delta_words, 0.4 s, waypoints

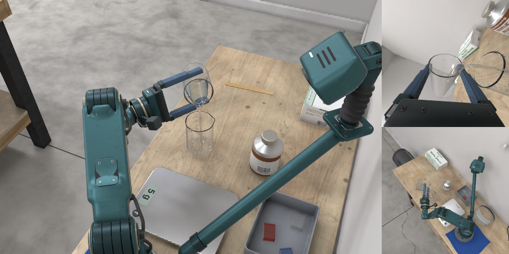R 14 610 724, 89 -9 45, 19 96 -18, 72. Camera 773, -1 72 69, 100 2 0

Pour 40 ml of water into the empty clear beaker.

R up 2 near 2 tipaway 4 close 14
